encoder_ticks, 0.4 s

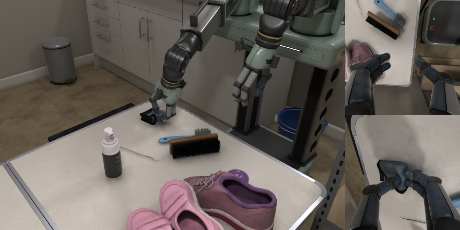R joints -21 76 151 -19 -82 -71, 575 -56 25, 3 -33 -94, -8 94 -33, 4, tips 0 -10 143, 12 10 145, -12 10 145. L joints 14 96 43 9 -95 -13, 510 248 204, 5 -14 -99, -100 0 -5, 53, tips 0 36 146, 12 -34 147, -12 -34 147. Torso joints 586. Camera 1168 659 615, -57 -62 -54, -74 68 0
1815,2911,151,1835,1118,1243,4,0,-10,143,12,10,145,-12,10,145,2208,3143,43,2145,966,1896,53,0,36,146,12,-34,147,-12,-34,147,586

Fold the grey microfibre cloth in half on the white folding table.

1795,2912,154,1780,1090,1268,0,0,-6,141,12,6,144,-12,6,144,2208,3143,43,2145,966,1896,53,0,36,146,12,-34,146,-12,-34,147,586
